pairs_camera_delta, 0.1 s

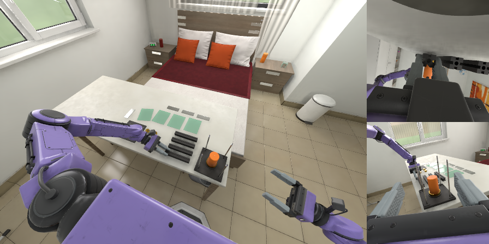R 330 231 465, -77 -51 37, 63 -60 49, 94. L -98 174 725, 81 56 18, 37 -72 59, 21. Base. Camera 695, 0 -63 -77

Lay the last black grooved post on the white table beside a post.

R: position x=+0 y=+0 z=+0 | L: position x=+0 y=+2 z=+1 rotation rx=-0.1 ry=+0.1 rz=-0.1 grip=-21 | base forward=+0 left=+0 turn_left=+0.0
